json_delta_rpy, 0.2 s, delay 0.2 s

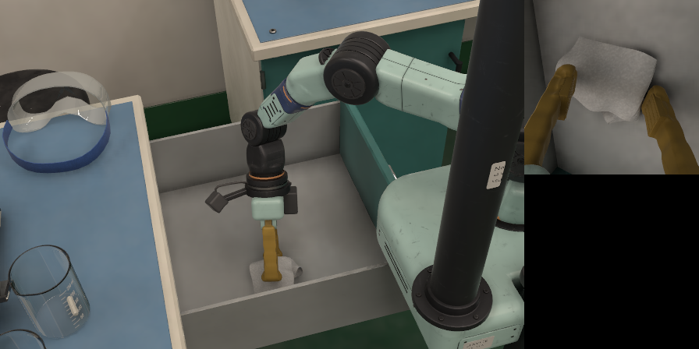R 198 301 35, -42 11 -90, 87 -21 -44, 63. Camera -449 408 889, 70 -11 -71, -23 -97 -7

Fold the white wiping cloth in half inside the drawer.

{"arm": {"position": {"x": 2.8, "y": -1.4, "z": -1.3}, "rotation": {"roll": 0.2, "pitch": 0.1, "yaw": 0.1}, "grip": 0.38}}
